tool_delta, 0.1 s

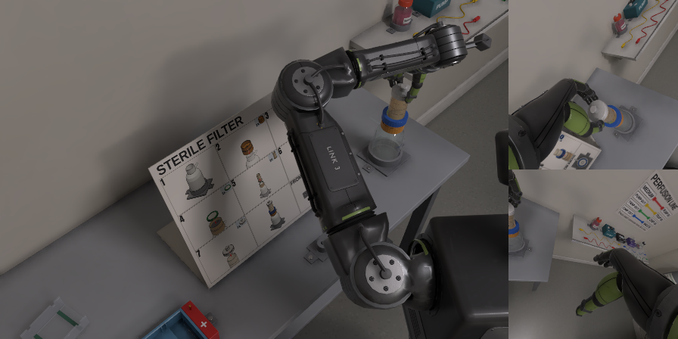R 625 680 879, -1 100 0, -29 0 96, 96, tips 15 -12 123, 21 106 124, 4 106 125, -13 107 122, -28 104 102. L 328 764 880, 0 100 1, 30 1 -96, 41, tips 15 -18 124, 24 -75 125, 6 -74 125, -10 -43 56, -22 -41 51. Base. Camera 1792, 0 76 65, 100 0 0

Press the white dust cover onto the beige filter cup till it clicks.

R500500500500500500500 L500500504500500500485t501485497i499508498m500506499r500501500l501500501
